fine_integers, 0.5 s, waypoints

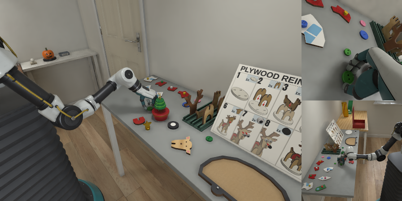R 523 -393 796, 0 0 -100, 62 -79 0, 29, tips 15 24 124, 24 68 126, 6 67 125, -10 40 64, -21 39 57. Base. Camera -139 -858 1297, 72 49 -50, 53 -85 -8
52345,-39313,79613,29663,10209,2,2852,1500,2405,12437,2379,6770,12556,647,6744,12537,-967,4009,6363,-2124,3919,5745,0,0,0

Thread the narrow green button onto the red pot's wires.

52407,-39330,82578,29630,10198,10,1379,1565,2771,12388,2365,6651,12534,646,6528,12523,-975,4018,6393,-2102,3918,5735,-5,7,4
